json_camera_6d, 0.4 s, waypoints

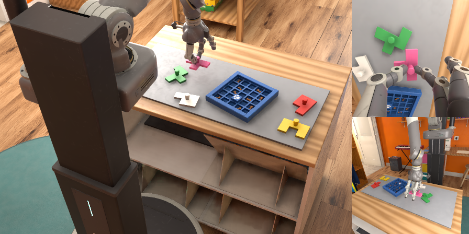R 87 -253 1818, 10 68 73, 52 -66 54, 13, tips 0 -18 175, 30 94 177, 0 18 178, -30 94 177. Camera 1170, -6 -72 -69
{"arm": {"position": [0.087, -0.253, 1.818], "rotation": [-0.845, -0.327, 0.424, 0.525, -0.658, 0.540], "gripper": 0.013, "thumb": [0.000, -0.018, 0.175], "index": [0.030, 0.094, 0.177], "middle": [0.000, 0.018, 0.178], "ring": [-0.030, 0.094, 0.177]}}

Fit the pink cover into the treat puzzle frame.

{"arm": {"position": [0.148, -0.225, 1.783], "rotation": [-0.997, 0.031, 0.069, 0.024, -0.740, 0.672], "gripper": 0.000, "thumb": [0.000, 0.000, 0.168], "index": [0.030, 0.094, 0.177], "middle": [0.000, -0.010, 0.164], "ring": [-0.030, 0.094, 0.177]}}
